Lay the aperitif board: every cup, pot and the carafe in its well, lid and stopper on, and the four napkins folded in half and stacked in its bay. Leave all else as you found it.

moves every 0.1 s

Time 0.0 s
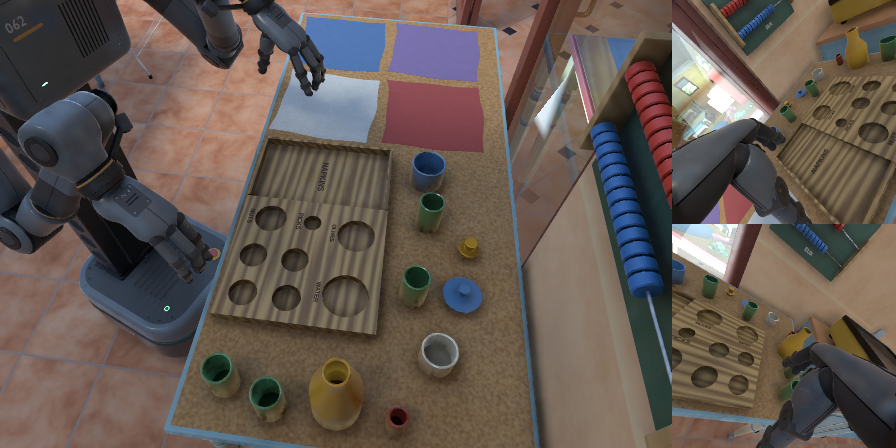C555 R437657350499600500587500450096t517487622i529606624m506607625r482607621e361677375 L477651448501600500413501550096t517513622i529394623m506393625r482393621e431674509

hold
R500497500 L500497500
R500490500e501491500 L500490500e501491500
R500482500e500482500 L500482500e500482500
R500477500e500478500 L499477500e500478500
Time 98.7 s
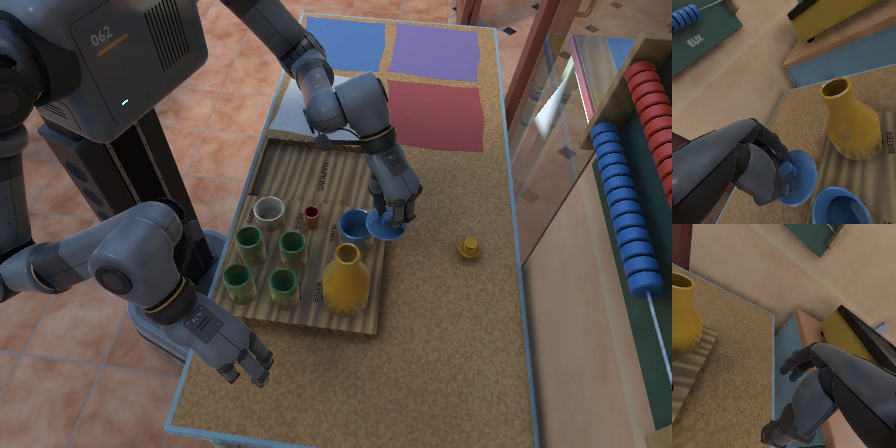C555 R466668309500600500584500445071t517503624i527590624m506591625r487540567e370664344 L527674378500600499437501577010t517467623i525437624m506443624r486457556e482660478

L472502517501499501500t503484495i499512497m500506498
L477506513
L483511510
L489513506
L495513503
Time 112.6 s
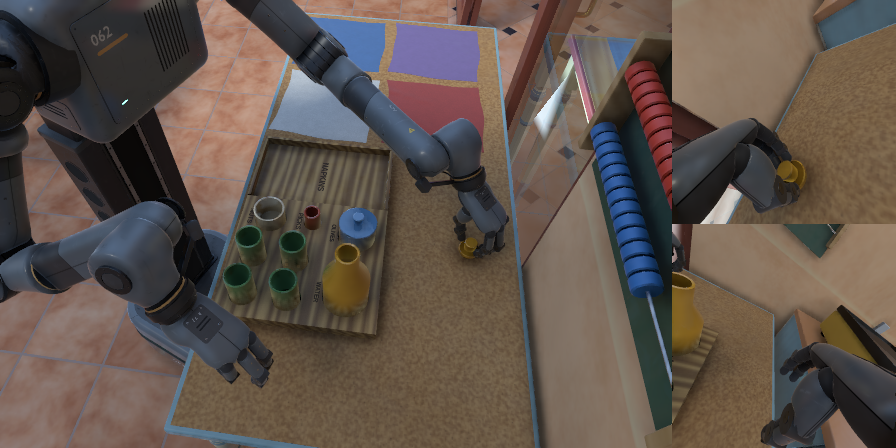C555 R466668309500600500584500445071t517503624i527590624m506591625r487540567e370664344 L572699380500600500430500572027t517476623i525433624m506432624r487459567e494651464

Lt500496500i500504500m500504500
Lt500496500i500504500m500504500
Lt500496500i500505500m500504500
Lt500501500i500499500m500504500
Li500499500m500505500
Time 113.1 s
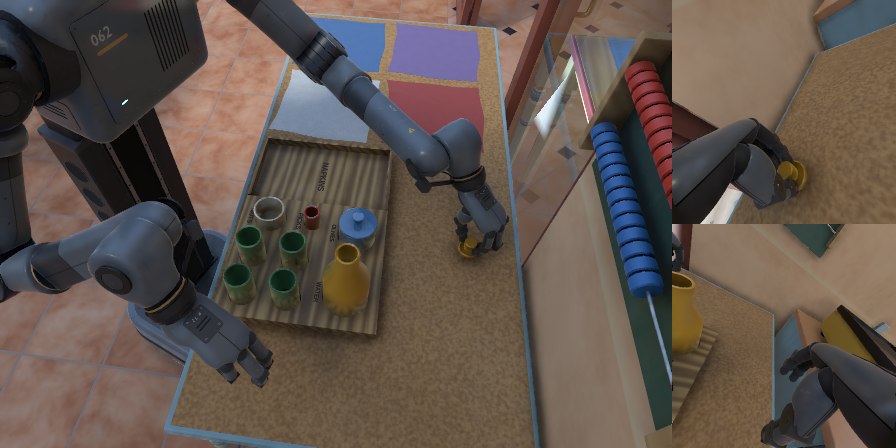C555 R466668309500600500584500445071t517503624i527590624m506591625r487540567e370664344 L572699380500600500430500572019t517473624i525436625m506439624r487459567e495651464

Lm500505500
Lt500497500i500502500m500500499
Lt500492499i500505499m500501499r500500498
Lt500491498m500501498r500500497
Li500505498m500502499r500500497
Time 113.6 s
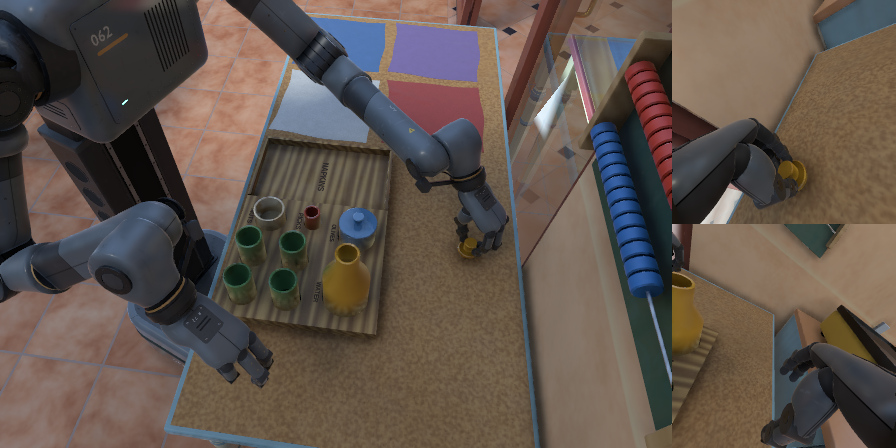C555 R466668309500600500584500445071t517503624i527590624m506591625r487540567e370664344 L572699380500600500430500572016t516471623i525436625m506441624r487459565e494651464

L500499500t502491498i499507498m500503499r500500497
L499496500t502489498m500504499r500500497
L499492500t502489497r500500497
L498486500t502487497i499509498m500505499r500500497
L497479500i499510497m500505498e505495506
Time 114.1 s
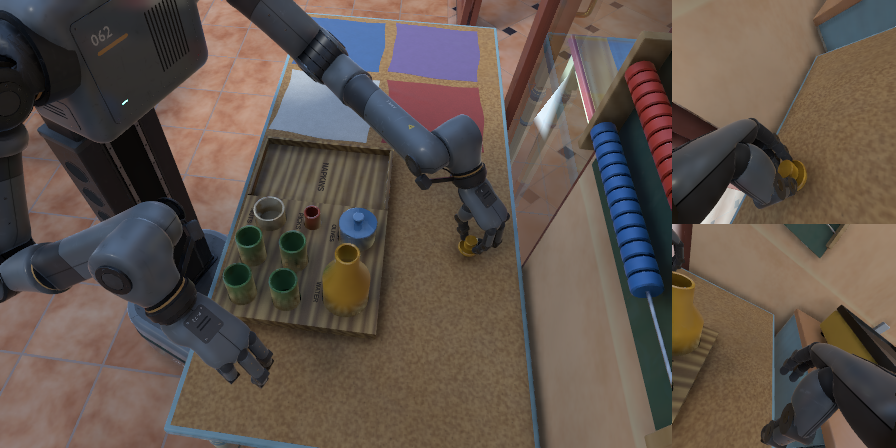C555 R466668309500600500584500445071t517503624i527589624m506591625r487540567e370664344 L571697380500600500430500572015t517470623i525436625m506442624r487459561e495651464

L495472499r500499497
L493468498
L487465495500501501500
L483463493500502501500t502487496r500499499
L478465490500502500500t502486496
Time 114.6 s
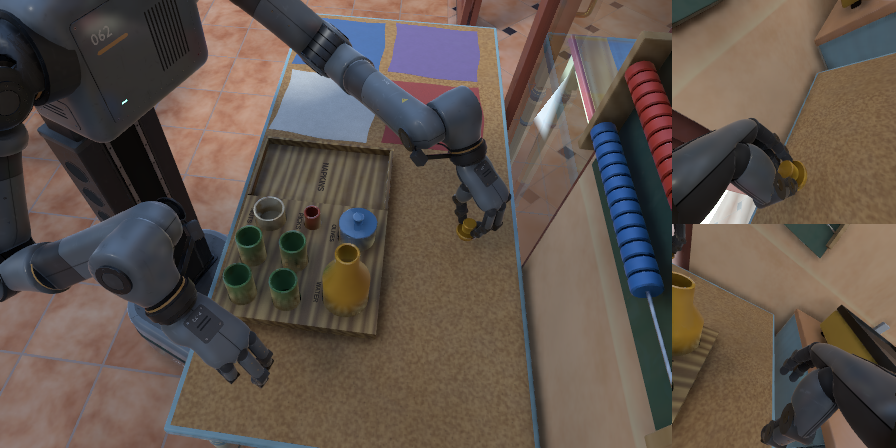C555 R466668309500600500584500445071t517503624i527590624m506591625r487540567e370664344 L565678378500600500431500573014t517471623i525437625m506443624r487458557e497648467

L473468487500503500500t502484495i499511497m500505498
L469473484500503501500t503482494m500506497
L468476483500503501500
L468478483500504500500t503483495i499512496
L467478482500504500500
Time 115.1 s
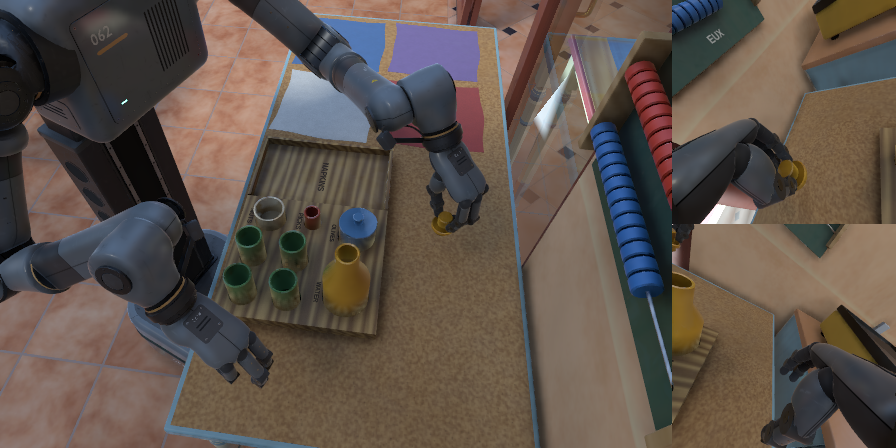C555 R466668309500600500584500445071t517503624i527589624m506591625r487540567e370664344 L549664370500600500436500577013t517470623i525436625m506443623r486457557e496649464

L466478482500504501500
L467478483500503501500
L467478483500503500500
L467479483501504500500
L466480483501504501500
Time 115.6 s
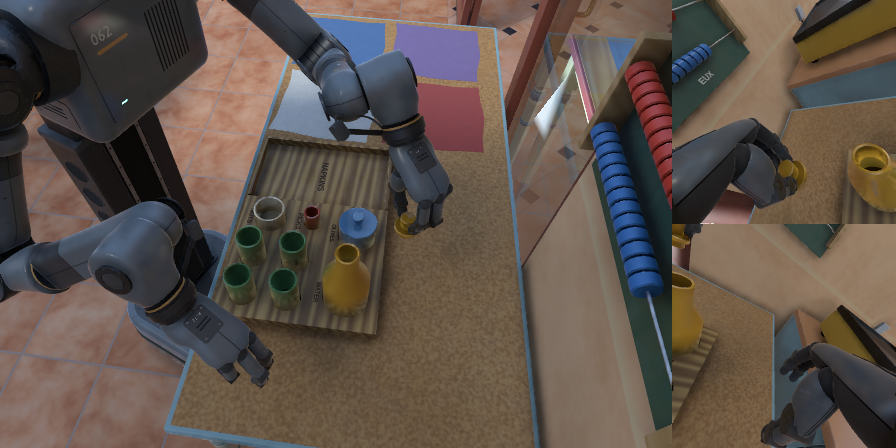C555 R466668309500600500584500445071t517503624i527590624m506591625r487540567e370664344 L532653361500600500440500580013t517470623i525436625m506443623r486457557e496648457

L466481483500503500500
L465486485500502500500
L467492487
L471501490500501501500
L476507493
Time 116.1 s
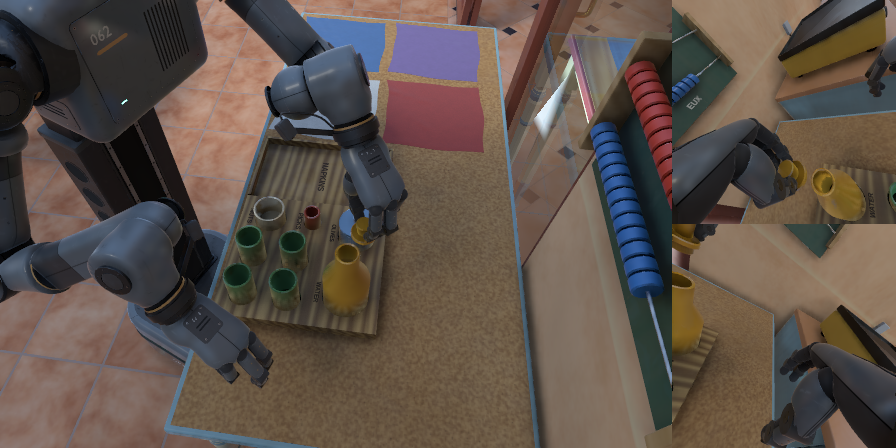C555 R466668309500600500584500445071t517503624i527590624m506591625r487540567e370664344 L513646353500600500444499583013t517470623i525436625m506443623r486457557e494648449

L485512496
L492514498
L497512500
L499508500
hold
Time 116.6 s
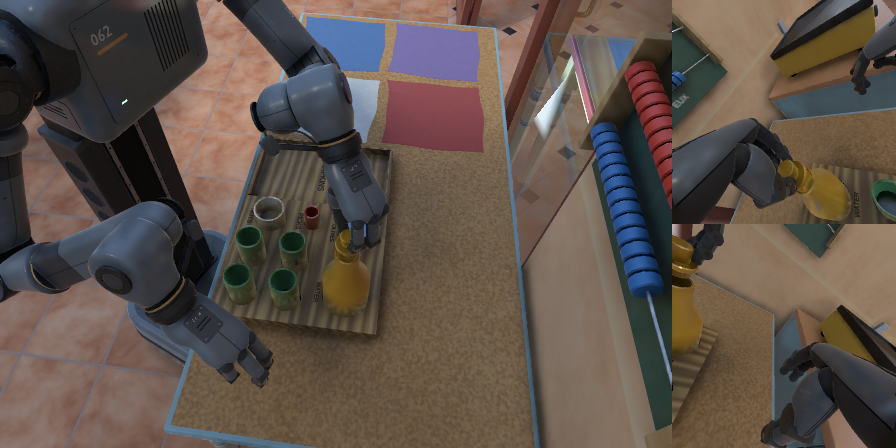C555 R466668309500600500584500445071t517503624i527590624m506591625r487540567e370664344 L508652352499600500444499583013t517470623i525436625m506443623r486457557e491650450

hold
hold
L500500502497500499500
L499501503495500499500
L499503503496500499500
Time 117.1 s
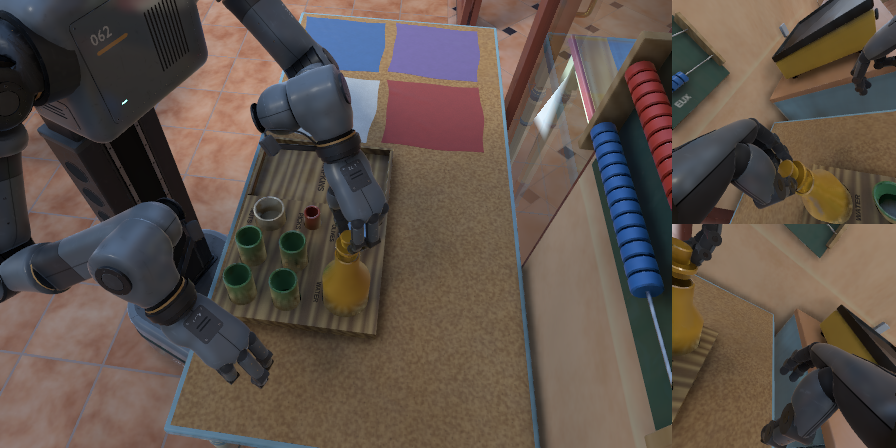C555 R466668309500600500584500445071t517503624i527590624m506591625r487540567e370664344 L508653352500600496444503583013t517470623i525436625m506443623r486457557e491652452

L499504502
L500506501499500500500
L500507500
L500507500
L499505500
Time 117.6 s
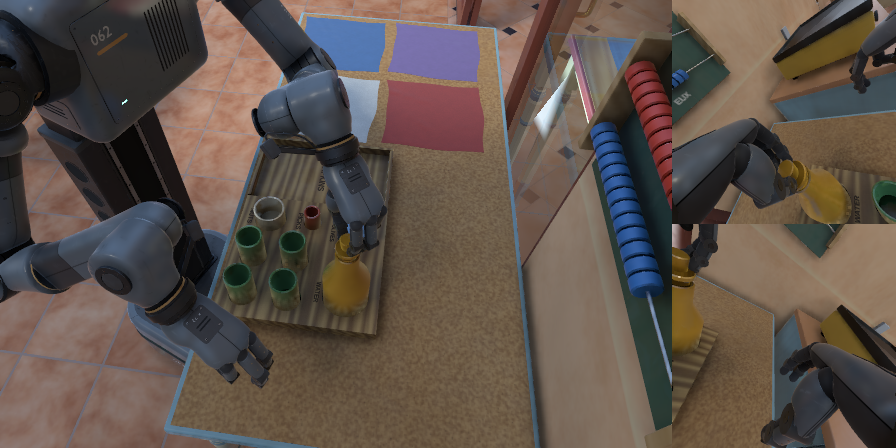C555 R466668309500600500584500445071t517503624i527590624m506591625r487540567e370664344 L508656353500600494444505583013t517470623i525436625m506443623r486457557e489654455

L499504500
L500504500i499513496m500505499
L501504500
L500504501
L500504501
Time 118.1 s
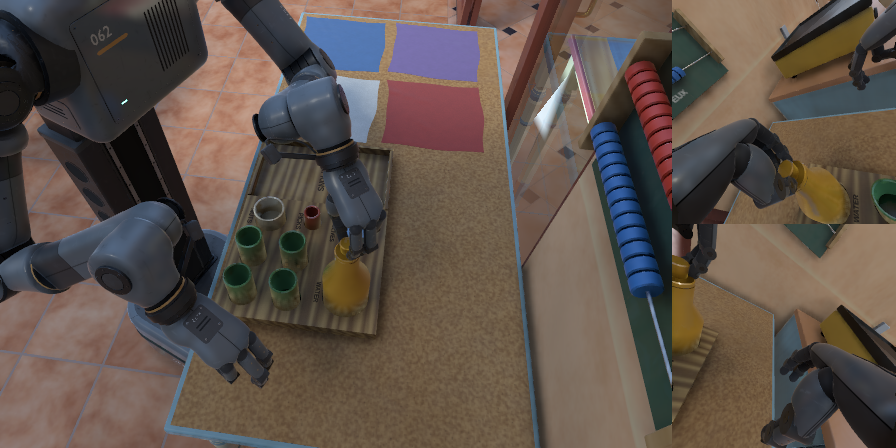C555 R466668309500600500584500445071t517503624i527590624m506591625r487540567e370664344 L508658352500600494444505583013t517470623i525436625m506443624r486457557e489654455

L500504500
L500505500
L500507500
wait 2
L500505500
L500504500
L500503500
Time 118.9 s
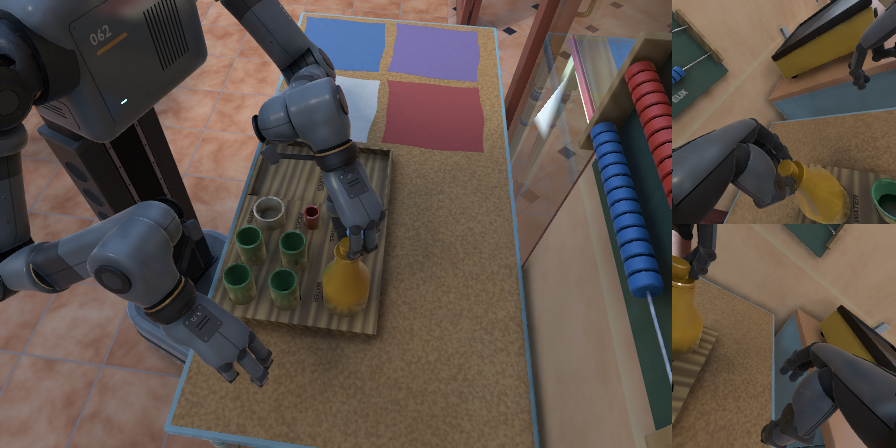C555 R465668309500600500584500445071t517503624i527590624m506591625r487540567e370664344 L508659353501600494444505583013t517470623i525436625m506444624r486457557e488654456

L500502500
L500501500
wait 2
Lt501492498i499507498m500503499
Lt500499500i500501500m500501500
L500502500t500501500i500499500m500499500
Lt500501500i500498500m500498500
Lt500502500i500498500m500497500
Lt500502500i500497500m500497500
